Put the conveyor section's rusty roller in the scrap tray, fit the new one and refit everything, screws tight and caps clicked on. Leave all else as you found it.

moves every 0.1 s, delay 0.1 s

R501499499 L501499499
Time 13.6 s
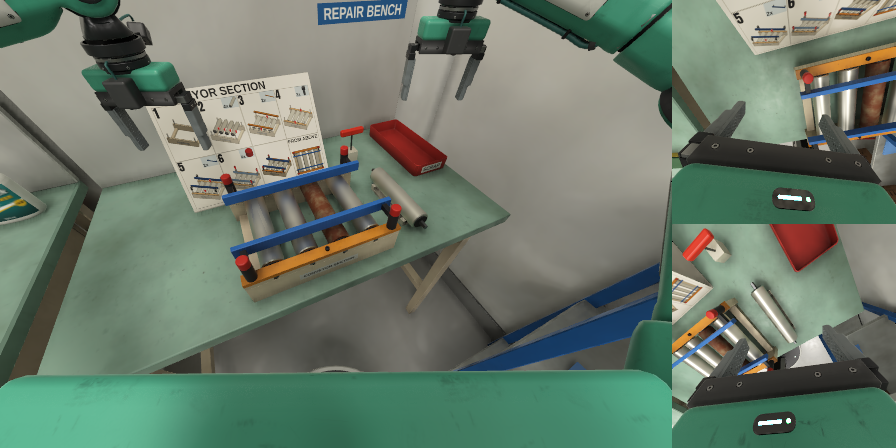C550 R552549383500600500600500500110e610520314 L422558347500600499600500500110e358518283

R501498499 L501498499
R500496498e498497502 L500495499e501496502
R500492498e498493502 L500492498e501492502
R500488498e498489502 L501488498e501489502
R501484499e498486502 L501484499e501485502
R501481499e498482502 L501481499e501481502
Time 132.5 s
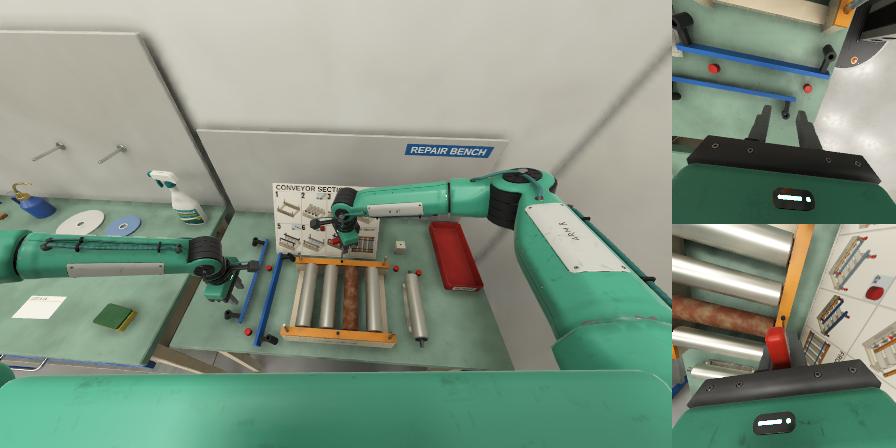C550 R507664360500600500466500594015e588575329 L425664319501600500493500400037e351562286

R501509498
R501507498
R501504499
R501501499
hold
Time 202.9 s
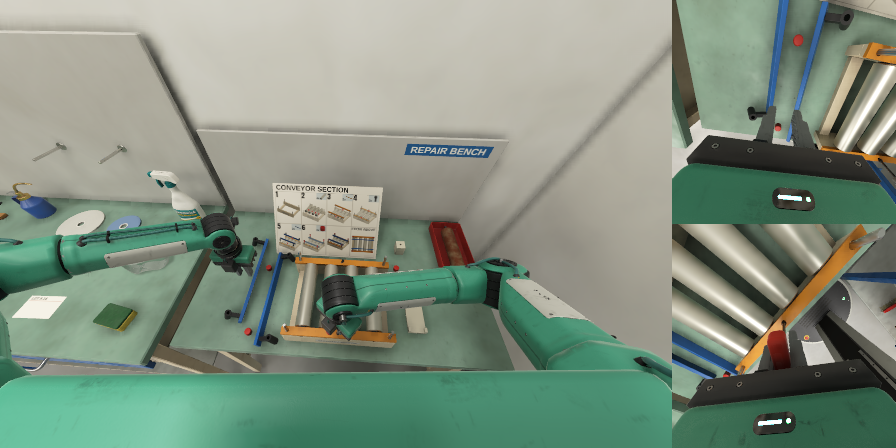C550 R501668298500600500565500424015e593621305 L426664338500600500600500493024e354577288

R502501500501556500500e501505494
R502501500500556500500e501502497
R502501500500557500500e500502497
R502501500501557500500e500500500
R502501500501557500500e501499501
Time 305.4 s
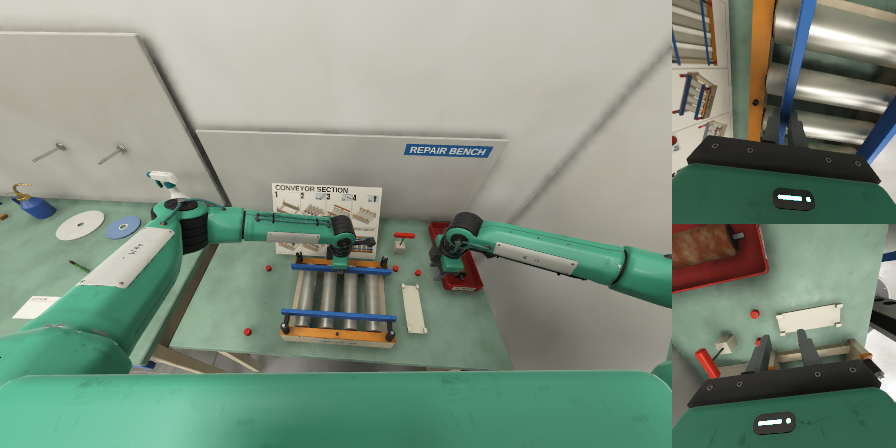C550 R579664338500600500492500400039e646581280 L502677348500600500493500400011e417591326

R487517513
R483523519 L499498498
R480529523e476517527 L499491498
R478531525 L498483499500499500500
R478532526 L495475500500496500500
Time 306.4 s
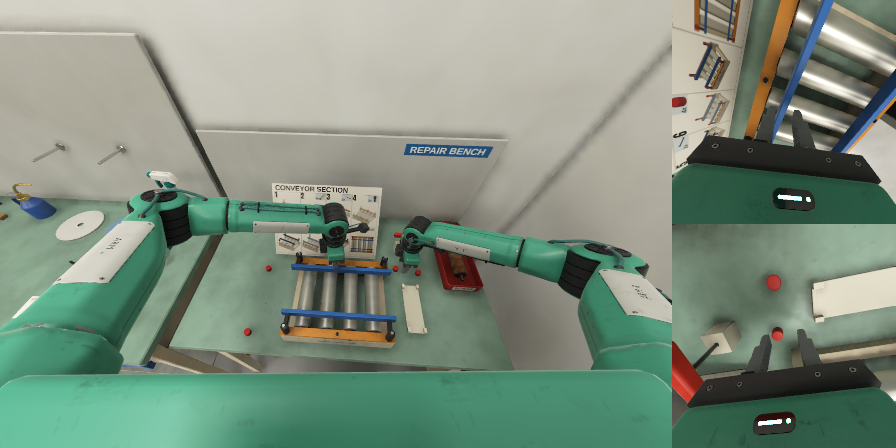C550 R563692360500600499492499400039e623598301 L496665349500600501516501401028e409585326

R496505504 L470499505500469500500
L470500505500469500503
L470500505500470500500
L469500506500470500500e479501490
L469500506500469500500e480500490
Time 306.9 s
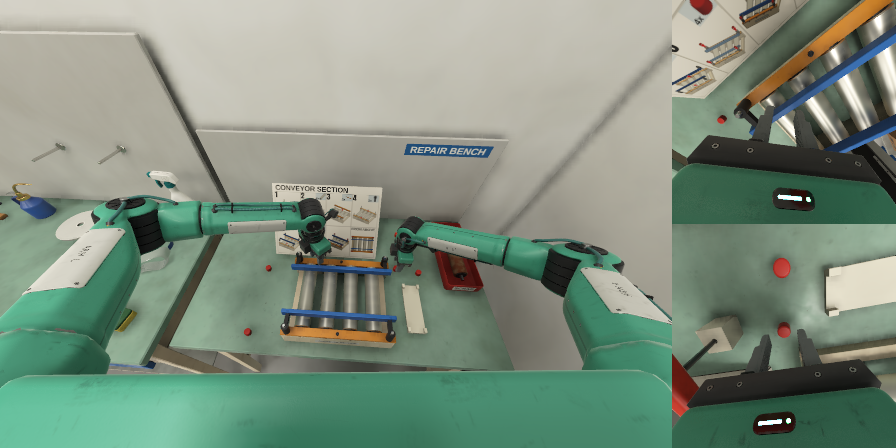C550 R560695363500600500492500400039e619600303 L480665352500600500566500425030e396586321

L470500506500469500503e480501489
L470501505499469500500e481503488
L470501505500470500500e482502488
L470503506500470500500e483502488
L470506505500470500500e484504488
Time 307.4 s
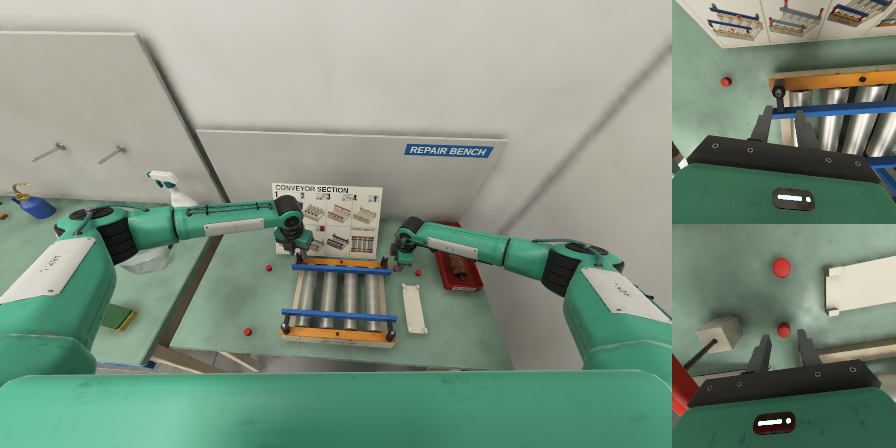C550 R560696363500600500492500400039e620600303 L465666356500600500596500474033e384586315

L470510505500470500500e486506488
L470514506500469500503e487508487
L470520506500469499500e490510488
L471525505500470499500
L471530505500470500500
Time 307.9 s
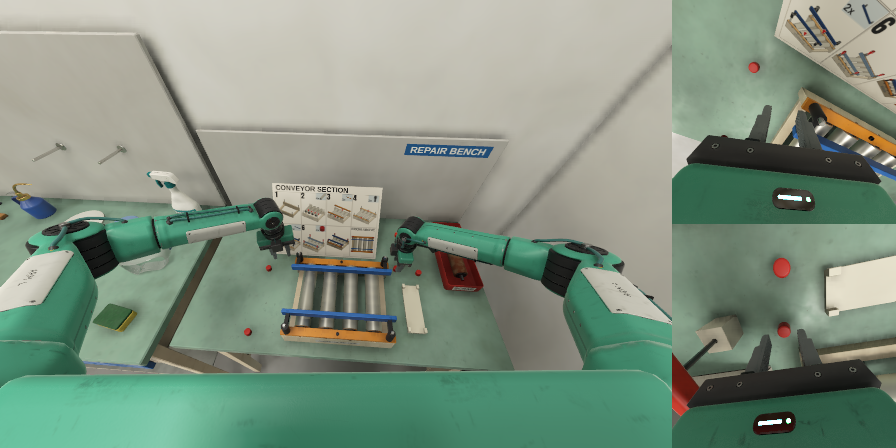C550 R561696363500600500492500400039e620600303 L449673359500600500596500530036e376589308

L471534506500470500503
L471536505500471500500
L473534504500473500500
L480525504501479500500
L486516502501486500500e503506499
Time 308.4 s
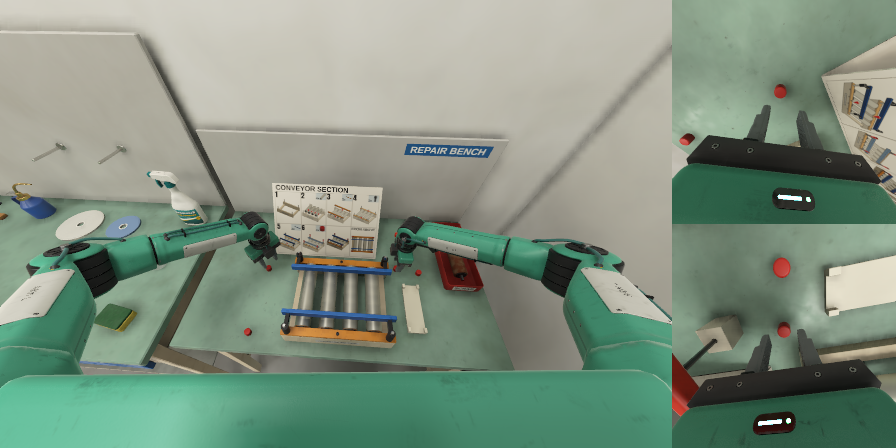C550 R561695363500600500492500400039e620600303 L434691363500600499566500575039e374598301

L493508500501493500500
hold
hold
hold
hold
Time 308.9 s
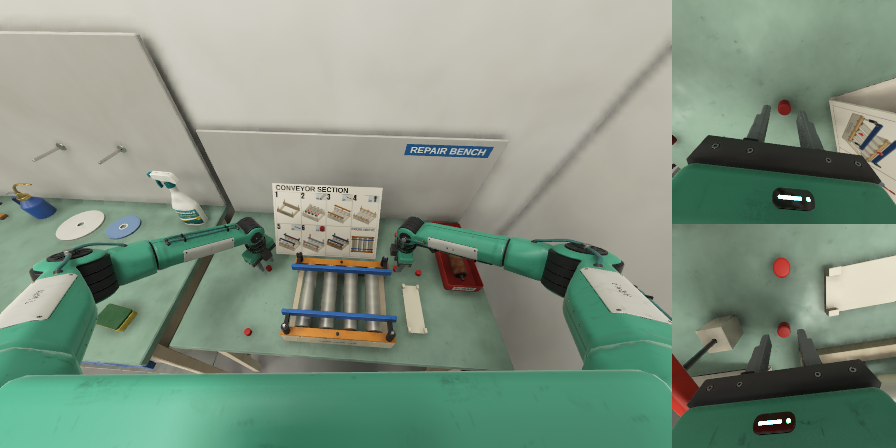C550 R561696363500600500492500400039e620600303 L430696364500600500556499583039e374600300

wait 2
L501499500
R501500499
L501498499
hold
L500499499
R500500499 L500501499
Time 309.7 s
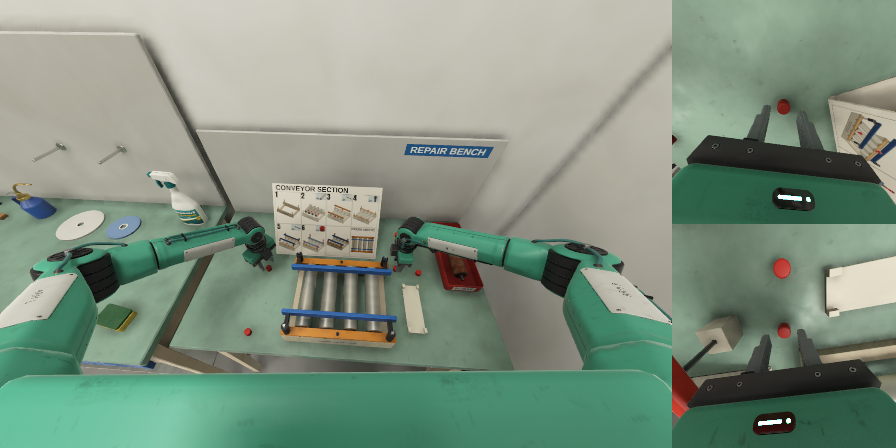C550 R561696363500600500492500400039e620601303 L430695364500600500556499583039e374600300

R499505499 L501506498
R499512499 L502513498
R500516499 L502516498
R500515500 L501515499
R499509499 L500510499
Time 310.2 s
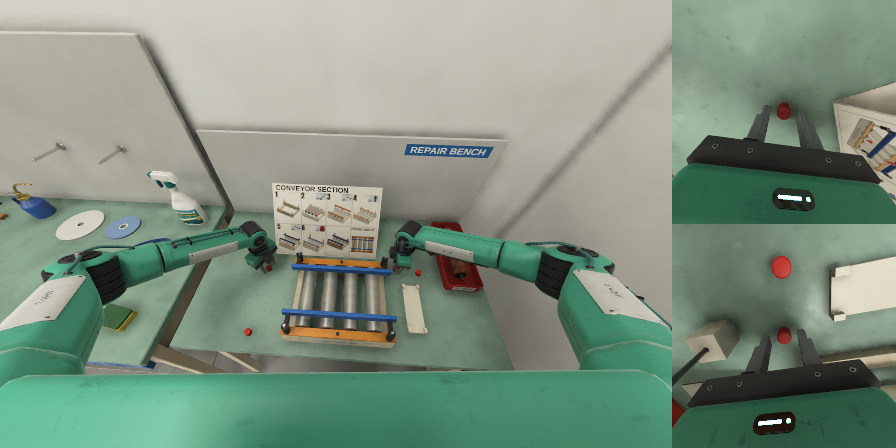C550 R561701363500600500492500400039e618603303 L431701363500600500556499583039e376602300

hold
hold
R501499499500500500461 L500498499500500501461
hold
hold
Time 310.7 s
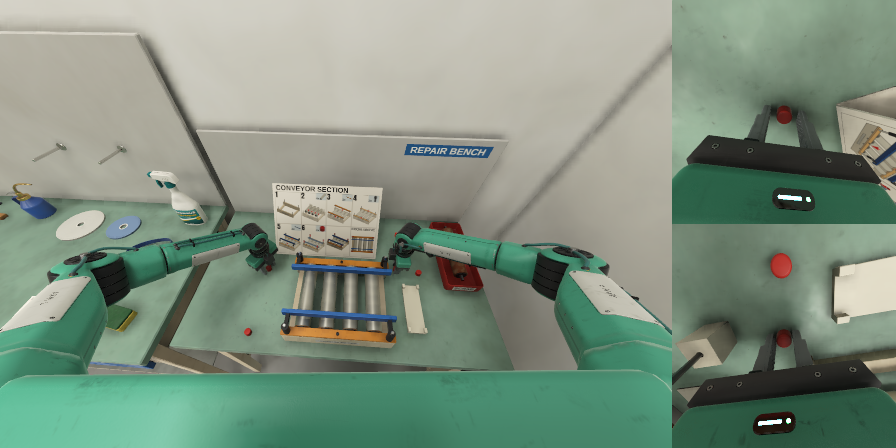C550 R561703363500600500492500400021e617604303 L431703364500600500556500583027e377604301

hold
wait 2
R500490499 L500491499
R499480499 L502481499
R497467498 L509468498
R494457496 L518461497e498485508
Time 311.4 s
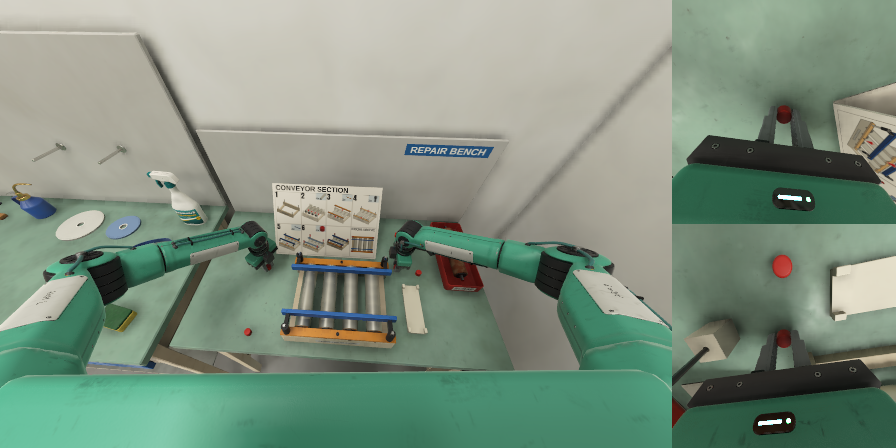C550 R561699363500600500492500400021e618602303 L431699364500600501556500583021e376602300

R490450495 L528457497e503485512
R486449493 L535457498e509488515
R486455493 L539458497499500499500e513490517
R487462494 L540459497e515489518
R491474495 L539464497
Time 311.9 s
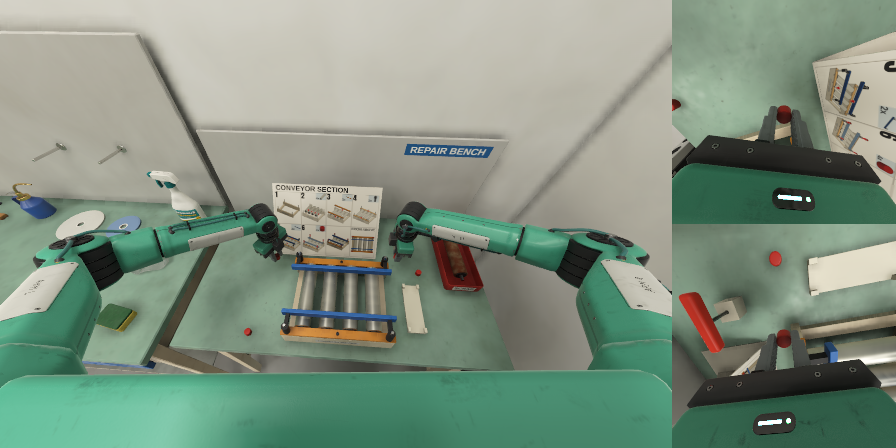C550 R555675361500600500492500400021e623592304 L446678363500600500556500583021e377595306

R495484497 L539470497
R496489497 L532480497
R494490496 L523490498
R491492495 L512496499
R487495495
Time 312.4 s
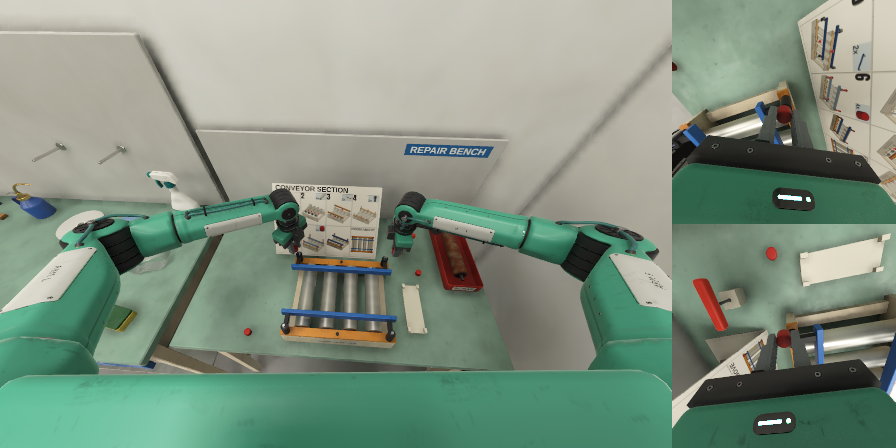C550 R551666359500600500492500400021e623589305 L463665362500600500556500583021e385592313

R483497493
R482498492
R489499495
hold
hold
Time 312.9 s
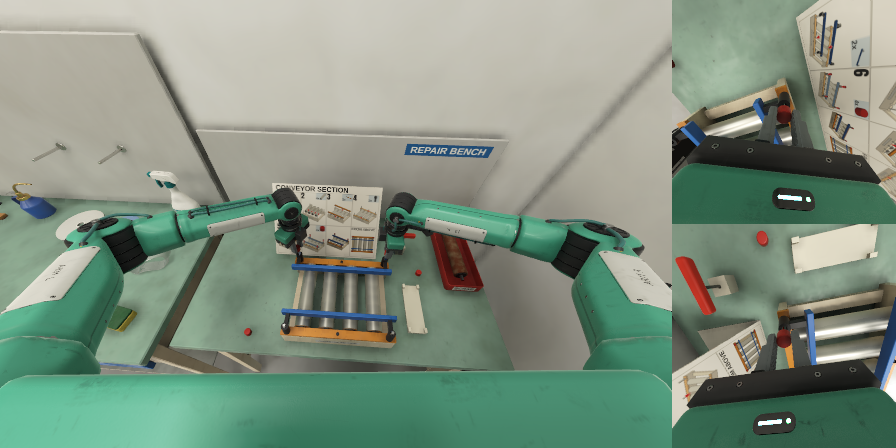C550 R544665357500600500492500400021e621590308 L465664362500600500556500583021e387592313

hold
hold
hold
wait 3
R499504498 L501504498
R499508498 L501508498
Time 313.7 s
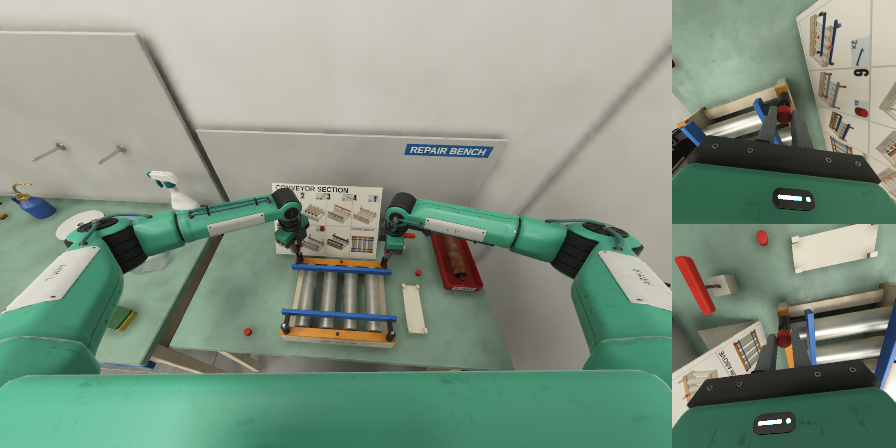C550 R544665357500600500492500400021e620590308 L465665362500600500556500583021e386592313

R499509499 L501510498
R499508499 L501508498
R499508499 L500508498
R500507499 L500507499
R500507499 L499507498
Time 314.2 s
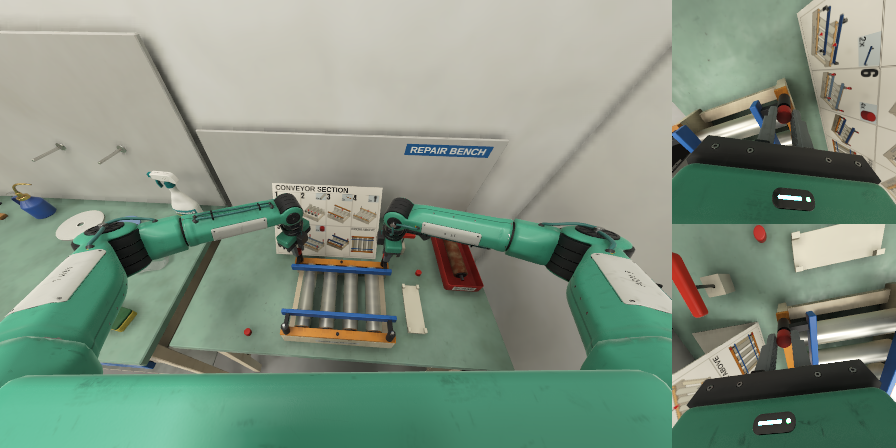C550 R544670357500600500492500400021e619592307 L465670361500600500556500583021e387595313

R500506499 L499506498
L499504498
R500503499
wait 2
R500500499 L499501499
R500497499 L499498498e502496503
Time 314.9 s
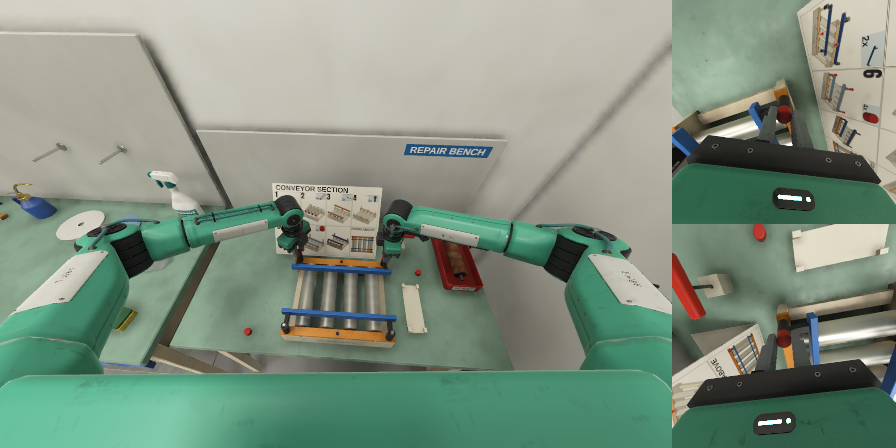C549 R544672357500600500492500400021e619593308 L465671362500600501556499583021e388596313

L499497498
hold
R500497499501500500500
hold
R500497499500500500519 L499499498500499500519
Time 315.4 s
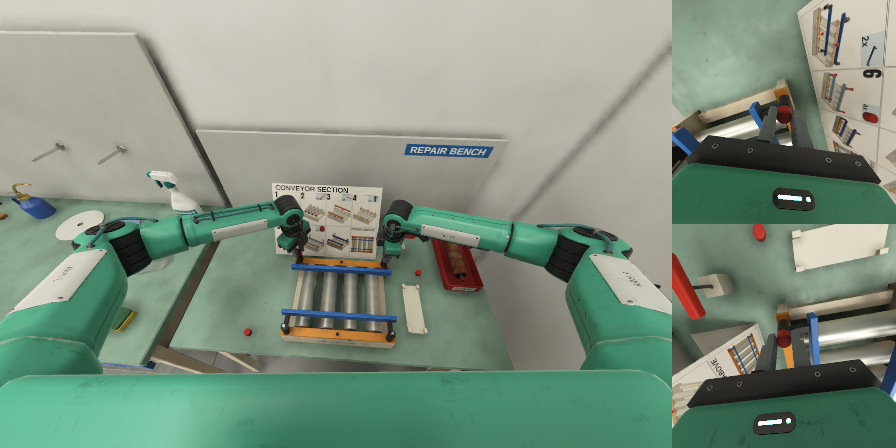C550 R544672356500600500492500400021e619593307 L465671361500600500556500583021e388595313

hold
R500498498
hold
R500498499 L500497500
R500492499 L501491500
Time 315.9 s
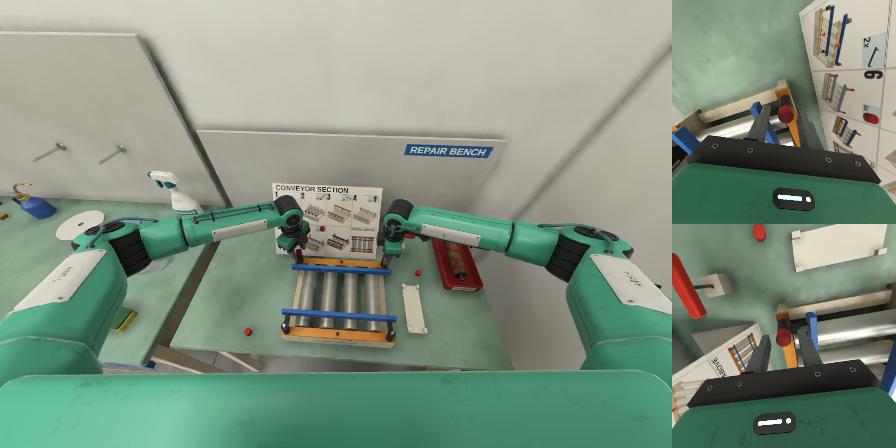C550 R544671357500600500492500400040e619593307 L465671361500600500556500583040e388595313

R500484499 L500484499
R502478499501499500500 L497479495500501501500
R503478498500498500500 L494480490500503500500
R505486498500496500500 L489489483500504500500
R507496500500495500500 L484500476500506500500
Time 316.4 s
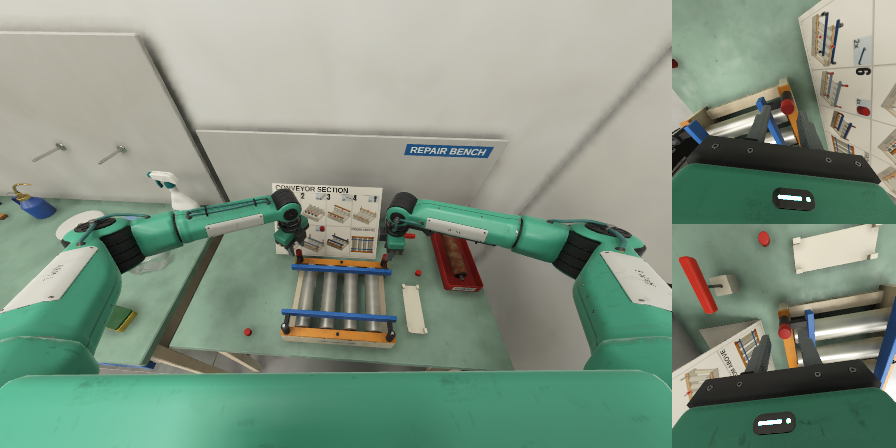C550 R544663356500600500494500400040e621590307 L464663360500600500557500582040e385592313

R509504500500495500500 L478511468500508500500
R512510500500493500500 L474519463500510500500e474503478
R520518499500488500500e507500494 L473523460500510500500e474502477
R528526499500483500500 L474523460500510500500e476502476
R534531500500480500500 L474524460500510500500e477503474
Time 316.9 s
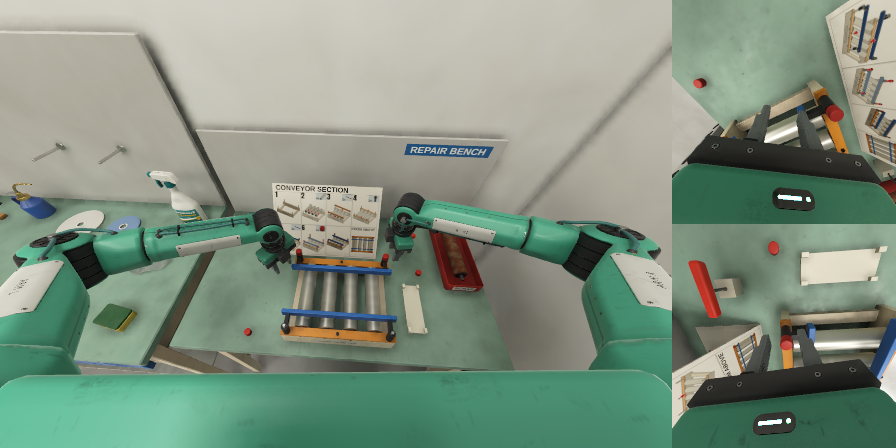C550 R551666357500600500508500400040e625589305 L453669343500600501569500573040e372592302

R537534500500479500500 L474525461500510500500e479503474
R539536501501478500500 L473526461499510500500e479502474
R538535501501477500500 L474524461500509500500e481501474
R536533500500478500500 L473524461500509501500
R533530500500480500500 L473525460500510501500
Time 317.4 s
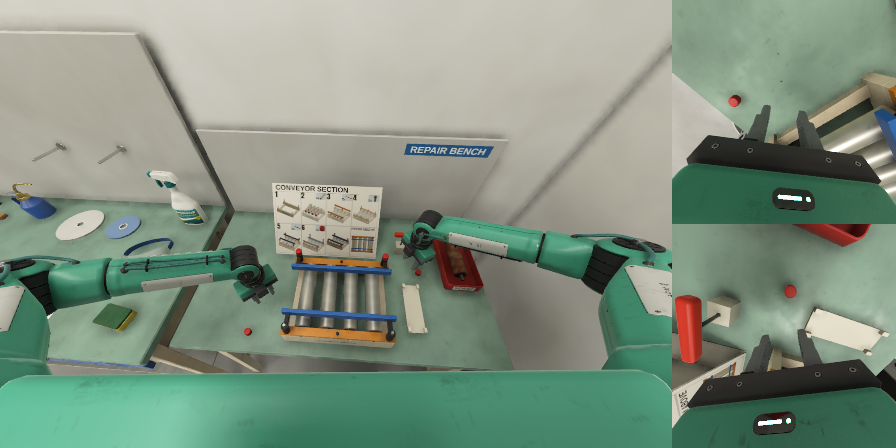C550 R570685358500600500545500411040e631591298 L438682323500600500581500559040e359592288

R525523500501486500500 L475524463500510500500
R516515500501491500500 L477521467500508500500
R508507500500495500500 L482515475500506500500
R502501499 L489510483500504500500
L495505491500502500500
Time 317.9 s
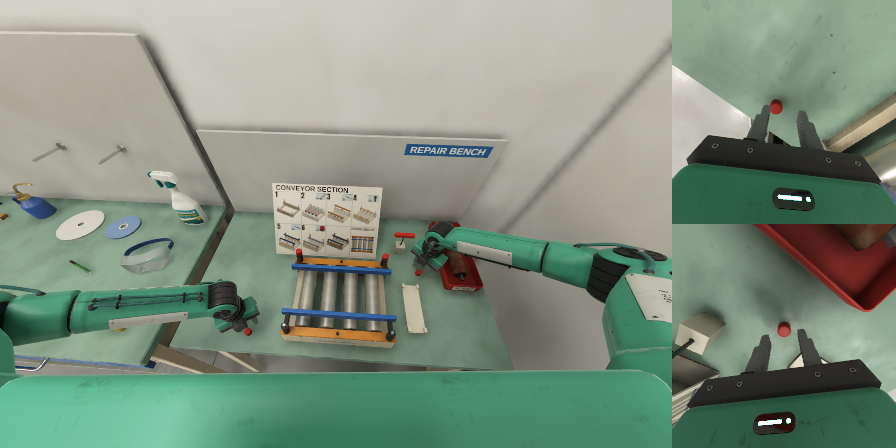C549 R582696358499600500565500424040e632593296 L426694306500600500589500546040e352592275

hold
hold
hold
hold
R500506499 L500506499
R500514499 L500513499e505505506
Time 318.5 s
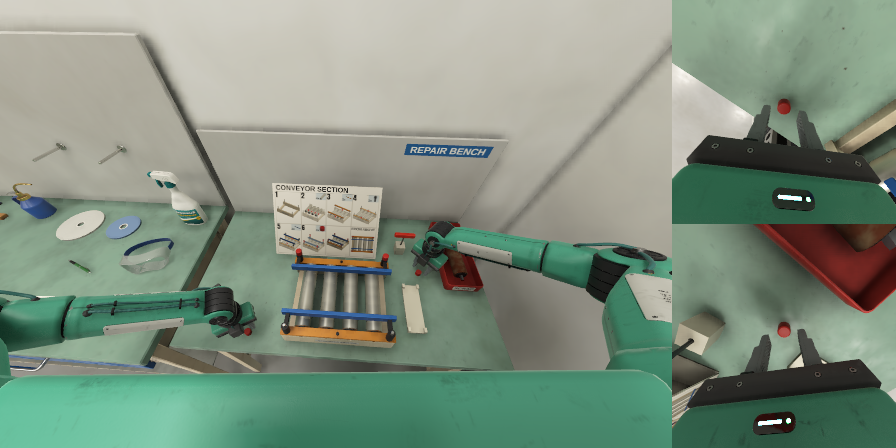C550 R582696358500600500565500424040e632593295 L425696304500600500590500544040e351592274

R500517499 L500516499
R500515500 L501515500
R500509499 L501509499
hold
hold
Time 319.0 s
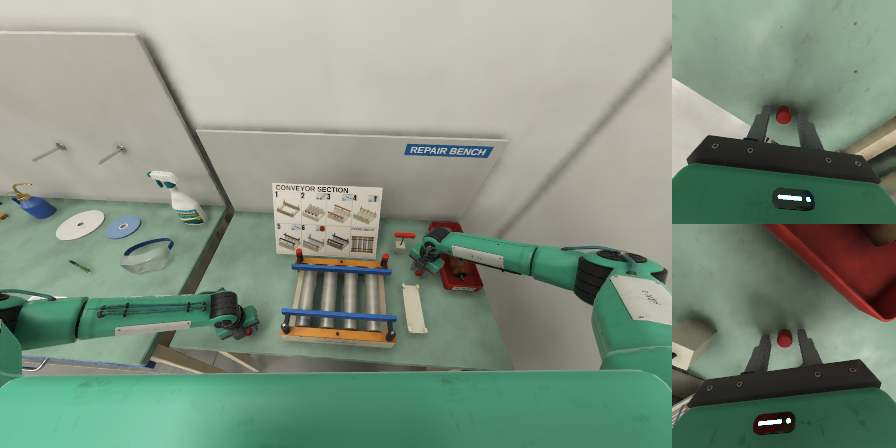C550 R582703358499600500565500424040e629597296 L425703304500600500590500544040e353596275

hold
R500499499501500500460 L500500499500500500460
hold
hold
L500499499
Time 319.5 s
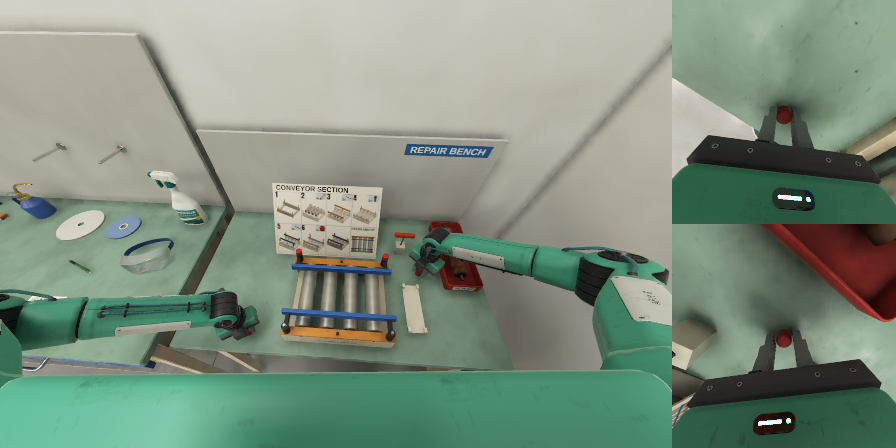C550 R582703358500600501565501424021e629597296 L425703304500600500590500544021e353596276

hold
hold
R500491499 L500491499
R499482497500501500500 L502480499
R494474490500503500500 L511468498
R489472482500506500500 L521461497
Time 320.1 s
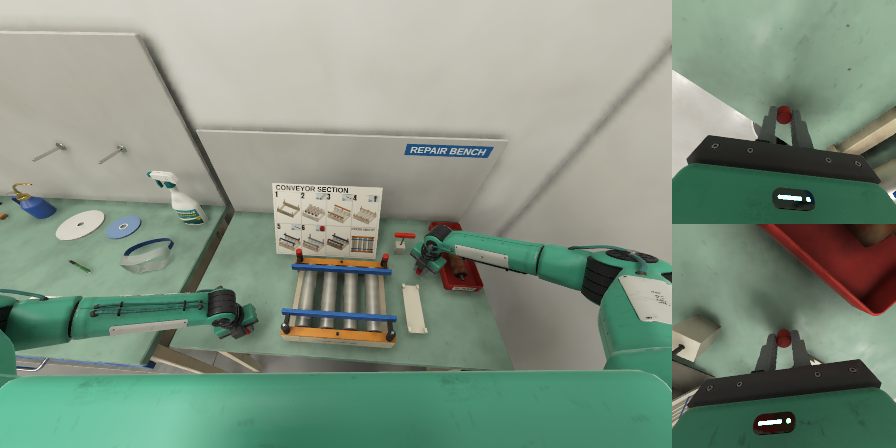C550 R582698357500600501564501423021e631595295 L425697303500600500590500544021e352594275

R482472471500510500500 L530458496e506496515
R476476462499513500500 L537459495e511499522
R473477459499514500500 L541459495e516503526
R472477458499514500500 L542460495e520505529
R472477457500514500500 L541465495e524508531
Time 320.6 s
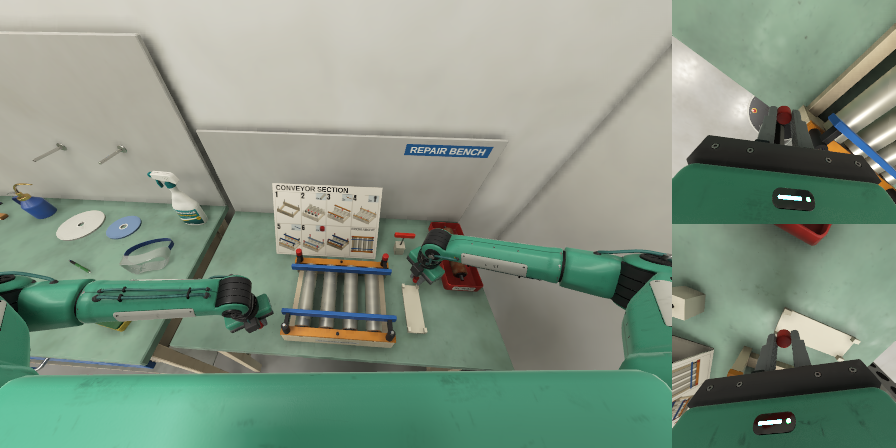C550 R570685340500600500547500412021e637591290 L443676302500600500590500544021e356592283

R472477457500515500500 L541471495e528509533
R472477457499515500500 L534481495e526510526
R472477457499515500500 L524490497e520508518
R472478458500515500500 L512497498
R473480460500514500500
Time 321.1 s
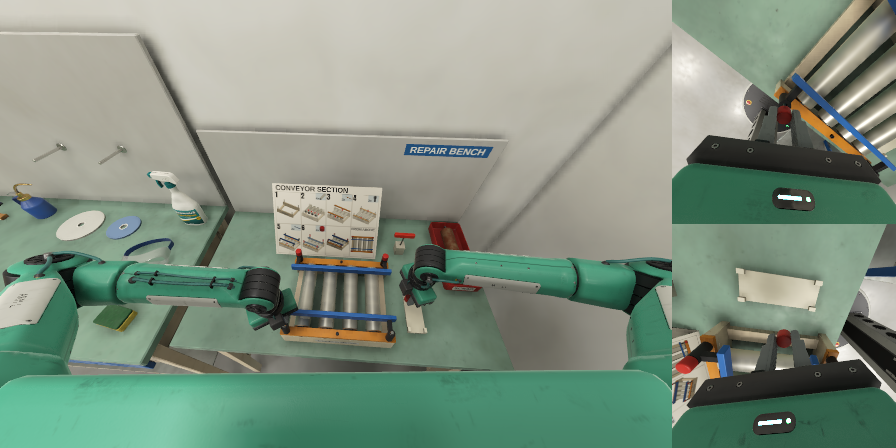C550 R555673318500600500521500402021e638591288 L460665300499600500590500544021e368597296

R478485468500511500500
R484490476499508500500
R490494485499505501500 L500500499
R493495488500504501500
R490496483500506500500e493505505
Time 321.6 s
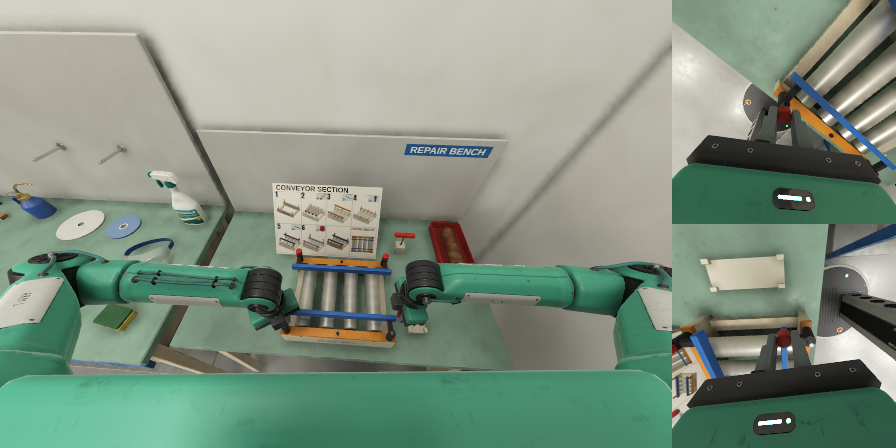C550 R546667305500600500505500400021e636596289 L461665300500600500590500544021e369597297

R484495476500508500500
R484496476500508500500
R487497481500506500500
R493499489500503500500
hold
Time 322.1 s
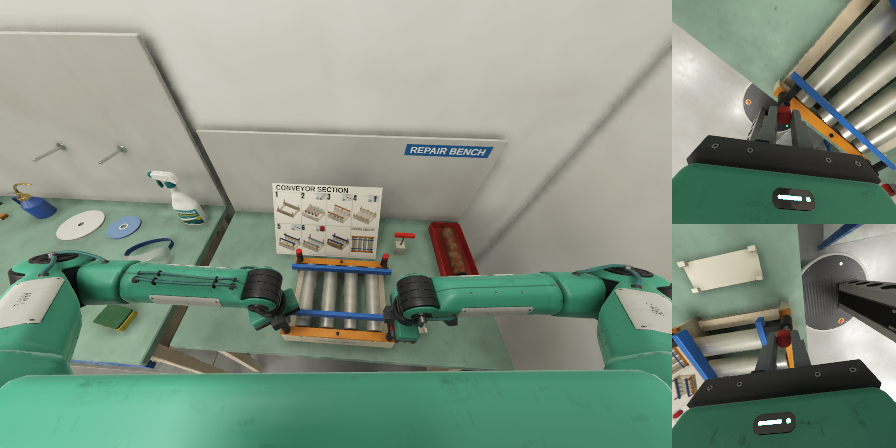C549 R539665295500600500493500400021e632601291 L461665300500600500590500544021e369597297

hold
hold
R500499499
hold
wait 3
R500504499 L500504498
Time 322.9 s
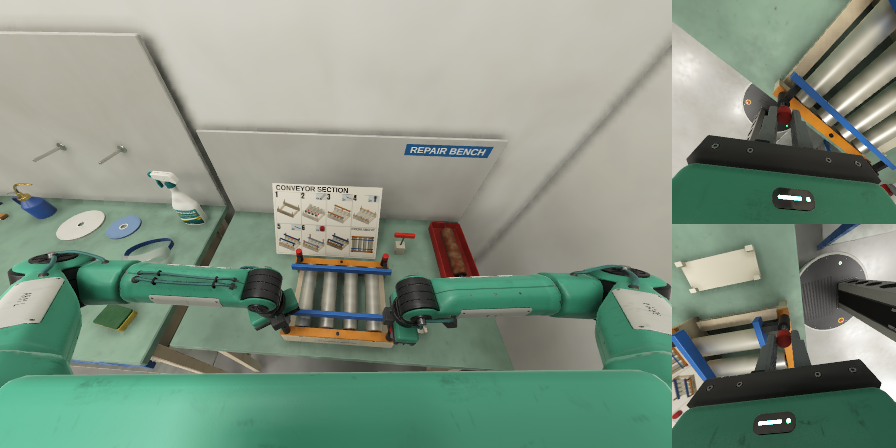C550 R539665295500600500493500400021e631601291 L461665300500600500590500544021e369597297

R501508498 L500509498
R501510498 L500510498
R500509499 L500508499
R499508499 L500507499
R500507499 L500507499
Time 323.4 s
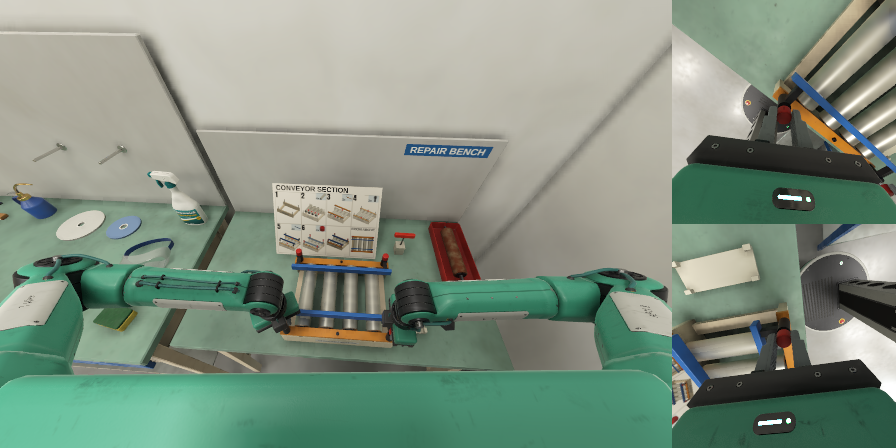C549 R539670295500600500493500400021e631603290 L461669300500600500590500544021e370599296

R500507499 L500508499
R500506499 L500507499
R500504499
hold
hold
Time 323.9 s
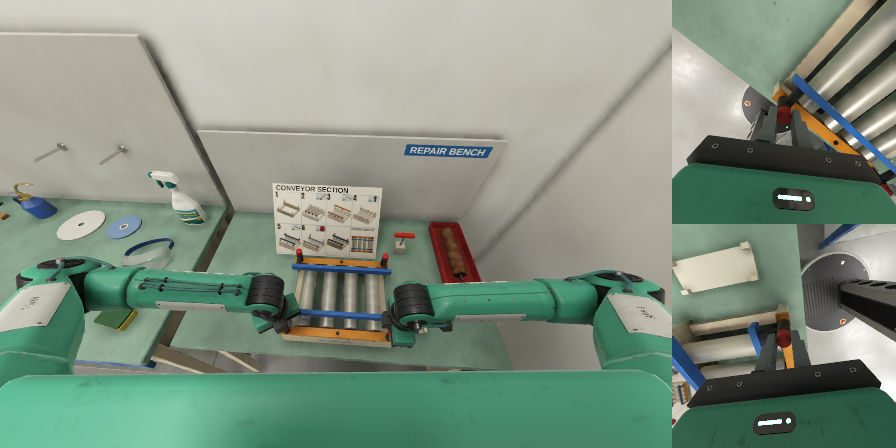C549 R539672295500600501493501400021e631604290 L461672300500600501590500544021e370601296

R500501499 L500500499
R500498499 L500498499
R500497499 L500497499
hold
hold
R500497499500500500519 L500497499500500500519
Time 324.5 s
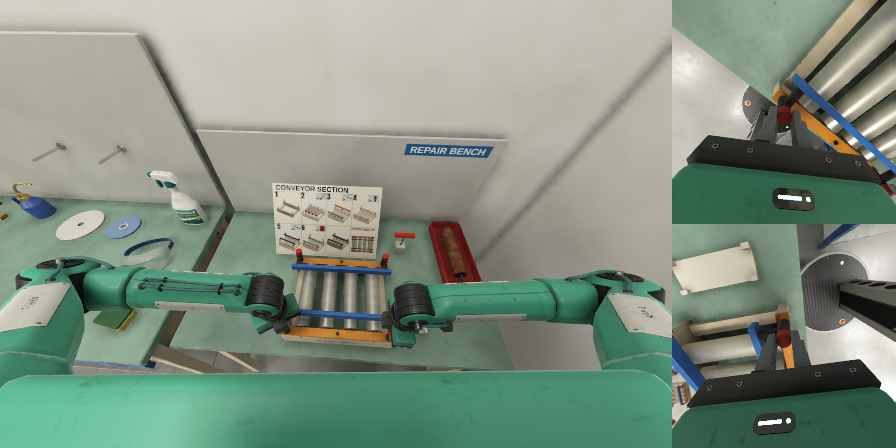C550 R539672295500600500493500400021e631604289 L461671300500600500590500544021e370600296

hold
hold
hold
R500497499 L499495499
R500491499 L500487499
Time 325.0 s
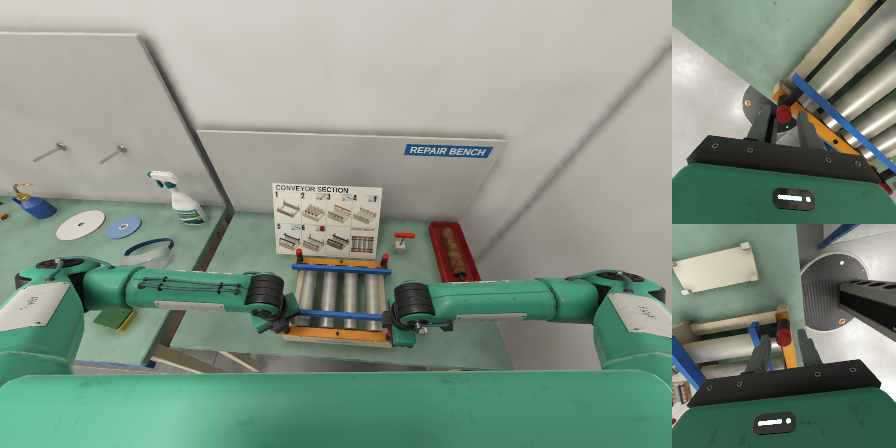C549 R539671295500600500493500400040e631604290 L461671300500600500590500544040e370600296

R501482499 L498475501
R503473500 L493464505e491478505
R508468504 L485458512
R515465509 L479459518
R519468512 L478468518
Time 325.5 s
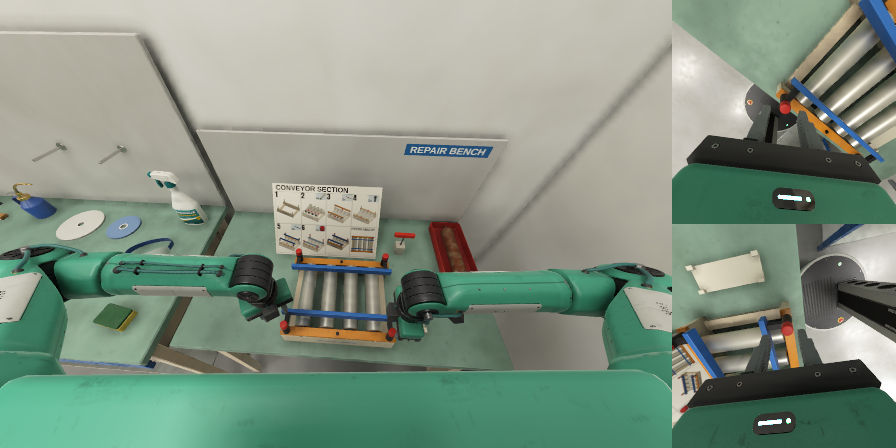C550 R541659296499600500493500400040e633599290 L456654304500600500590500544040e366592297

R521471513 L482477514
R519477511 L489486509
R514484508 L496494503500500500500
R508491504e505489498 L500498500
hold
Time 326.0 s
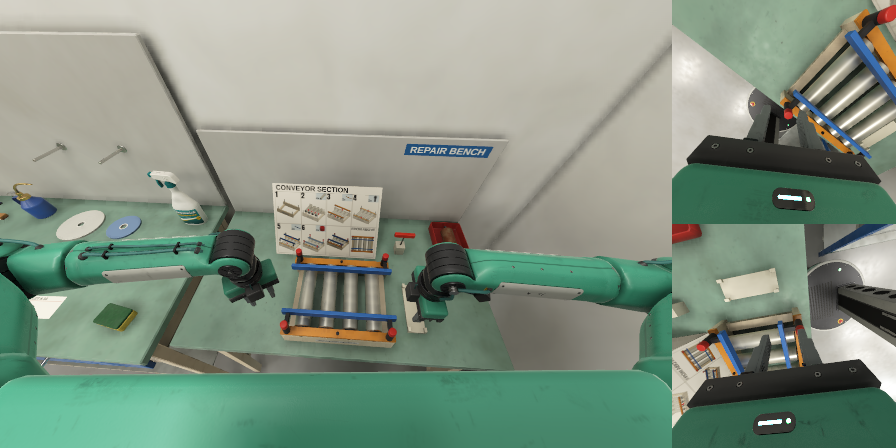C549 R550646302499600500493500400040e641587286 L450646309500600500590500544040e359583293

hold
R500500499
hold
hold
hold
L500500499
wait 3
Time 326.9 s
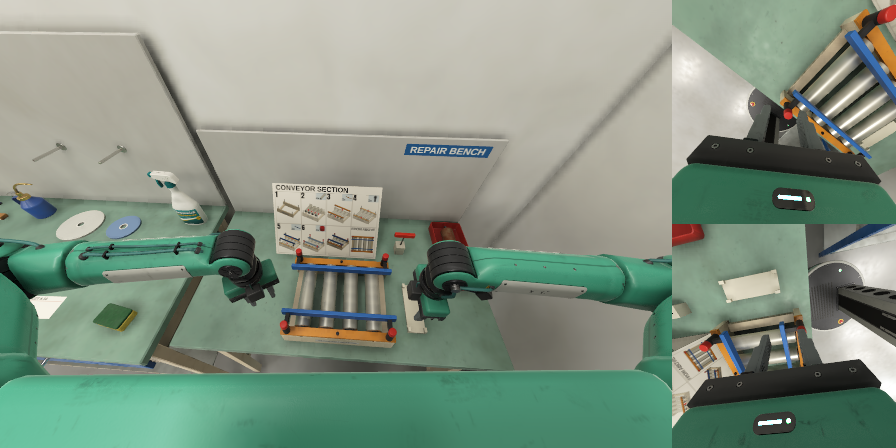C550 R551646303500600500493500400040e642586286 L450646309500600500590500544040e359583293

L502502505500498500500
L504505513500496500500
R500499499 L507508524500493500500
L509511533500490500500e515503516
L511513541500488500500
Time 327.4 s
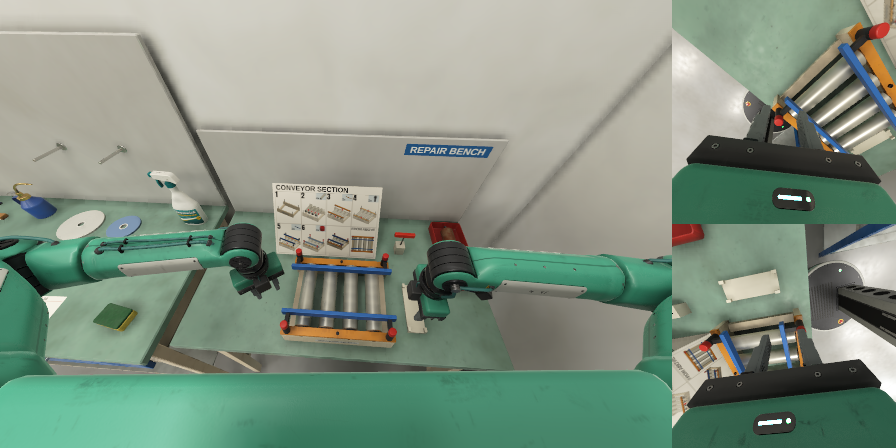C549 R551646303500600500493500400040e642586286 L452649317500600500586500551040e362585296

L513514545500487500500
L513515544500487500500
L513515544501487500500
L513515545501487500500
L512515545501487500500e526508518
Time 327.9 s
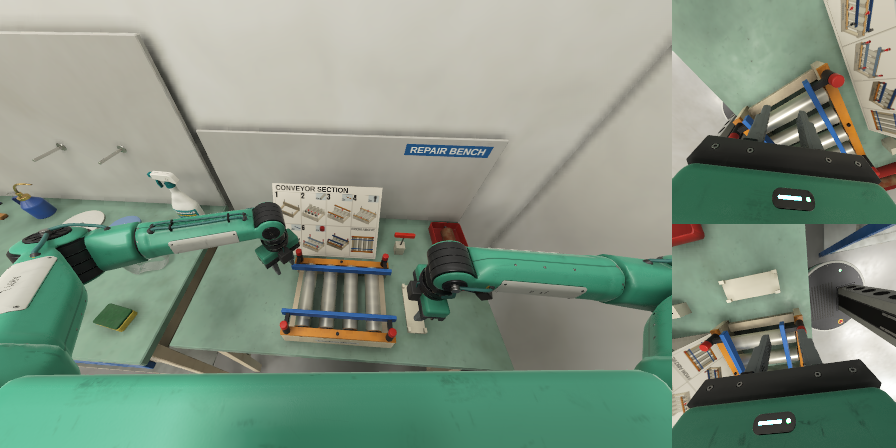C550 R551646302500600500493500400040e642586286 L459657341500600499572501569040e373589305

L512514543501488499500e526507517
L511512538501489499500e524507514
L508509528501492500500e520506511
L505506518501495500500e515504508
L502503508501497500500
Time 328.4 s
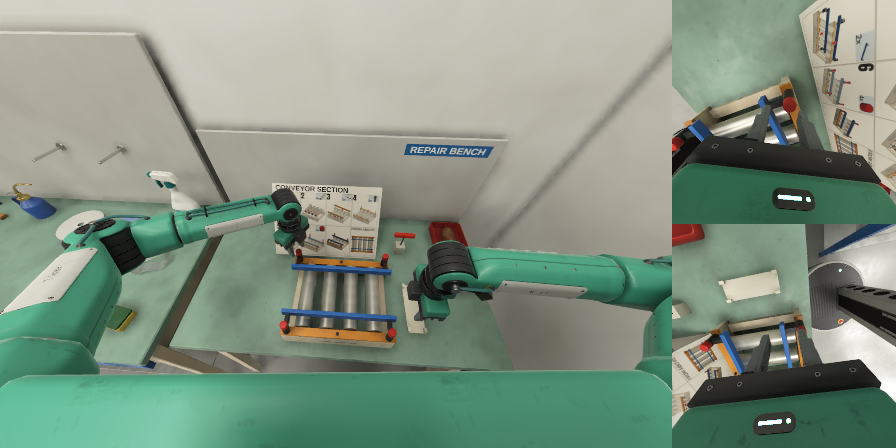C550 R551646302500600500493500400040e642585286 L465664360500600499558501582040e385593313

hold
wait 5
L499499499
hold
hold
L499499499
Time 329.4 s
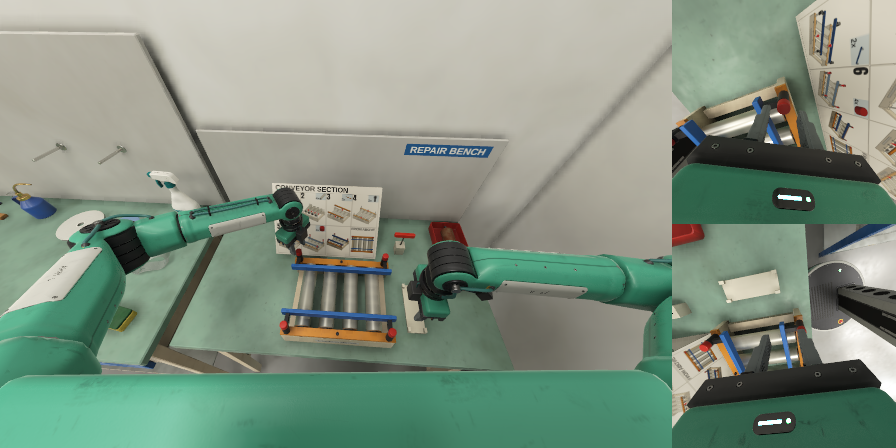C550 R551646302500600500493500400040e642586286 L465664362500600500556500583040e387593314

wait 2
L499505499
L499512499
L499516499
L499514499
L499509499
